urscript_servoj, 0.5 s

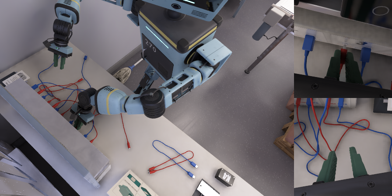R joints 111 60 -105 105 -100 50 -161, 546 -282 151, 44 25 -86, 50 -87 1, 27. L joints 102 5 -112 66 -114 62 -96, 635 45 60, 49 10 -87, 20 -98 0, 11. Torso joints 490. Base. Camera 685 452 1008, -42 -30 -86, -76 63 15
servoj([1.9303, 1.0492, -1.8390, 1.8401, -1.7385, 0.8809, -2.8075]) # right
rq_move(193) # right
servoj([1.7816, 0.0957, -1.9575, 1.1454, -1.9948, 1.0845, -1.6730]) # left
rq_move(229) # left
set_torso([0.490])
set_base([0.000, 0.000, 0.0000])

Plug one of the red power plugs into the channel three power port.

servoj([1.9289, 1.0457, -1.8391, 1.8341, -1.7359, 0.8800, -2.8107]) # right
servoj([1.7679, 0.0743, -1.9489, 1.0651, -1.9739, 1.0660, -1.7329]) # left
rq_move(255) # left
set_base([0.000, 0.000, 0.0001])
